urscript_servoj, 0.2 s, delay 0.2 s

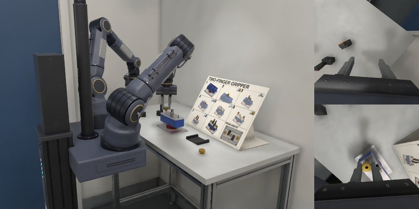R joints -22 59 33 79 -45 71 -170, 436 119 957, 0 0 -100, 85 -52 0, 24. L joints 17 18 -14 103 -17 50 8, 390 421 952, 0 0 -100, -46 89 0, 66. Torso joints 530. Base. Camera -314 -1079 1326, 49 84 -24, 87 -50 0
servoj([-0.3893, 1.0294, 0.5755, 1.3788, -0.7843, 1.2374, -2.9591]) # right
rq_move(199) # right
servoj([0.2884, 0.3093, -0.2410, 1.8013, -0.2991, 0.8797, 0.1355]) # left
rq_move(101) # left
set_torso([0.530])
set_base([0.000, 0.000, 0.0000])

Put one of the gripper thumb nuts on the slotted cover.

servoj([-0.3851, 1.0395, 0.5684, 1.3902, -0.7934, 1.2172, -2.9528]) # right
rq_move(255) # right
servoj([0.2876, 0.3091, -0.2411, 1.8016, -0.2997, 0.8799, 0.1365]) # left
